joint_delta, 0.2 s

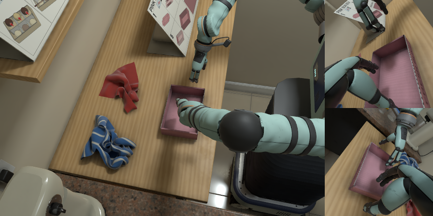R joints 100 56 -100 105 114 -45 5, 470 -86 130, -4 -14 -99, 35 93 -15, 51, tips 13 9 105, 18 74 106, 3 72 106. L joints 117 44 -136 102 -10 1 126, 499 84 89, 1 0 -100, -55 84 -1, 81, tips 13 11 103, 18 -90 104, 4 -89 105. Torso joints 286. Base. Camera 384 588 1038, 19 -47 -86, -97 -22 -9

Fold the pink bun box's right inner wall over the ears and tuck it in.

R543534477562428541633513t500493500i500503499m500504499 L579546459571519507510500t500500500i500500500m500500500 T501 B500500500
